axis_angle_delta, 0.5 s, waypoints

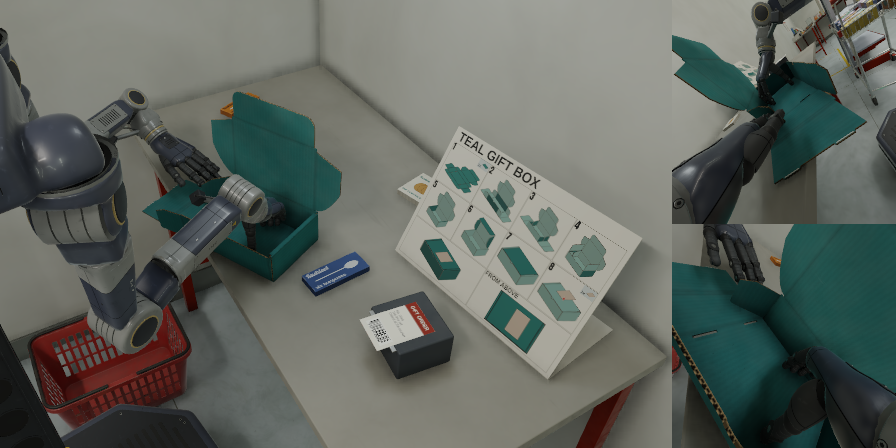R 465 17 816, 2 1 -100, 76 65 2, 89, tips 15 -7 124, 21 96 126, 4 99 124, -13 100 122, -28 100 105. L 432 296 797, 8 -27 -96, -26 92 -28, 30, tips 56 -104 74, 26 -143 97, 5 -153 102, -17 -145 97, -39 -121 88. Base. Camera -60 -914 1774, 47 59 -66, 78 -62 0

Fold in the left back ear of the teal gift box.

right position: -0.2 -0.2 -1.3; rotation: -0.50 0.85 0.16 1.1; gripper: 7.5; thumb: 0.0 0.4 0.0; index: 0.0 0.1 0.0; middle: 0.0 -0.1 0.1; ring: 0.0 -0.1 0.0; little: 0.0 0.0 0.0
left position: -0.9 -2.9 0.5; rotation: 0.82 -0.56 0.10 5.4; gripper: 3.0; thumb: 0.0 0.0 0.1; index: 0.2 -0.1 -0.1; middle: 0.0 0.0 0.0; ring: 0.0 0.1 0.1; little: -0.1 -0.2 -0.3
base: 0.0 0.0 0.0
